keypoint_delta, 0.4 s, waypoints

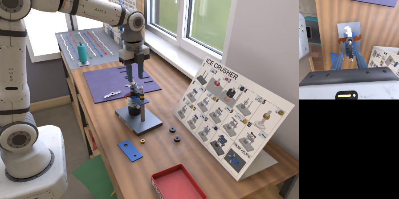R -58 425 824, 1 100 0, 82 -1 57, 38. Camera 643, 0 54 84, 100 0 0

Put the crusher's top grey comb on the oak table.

R500553501499501500499501500
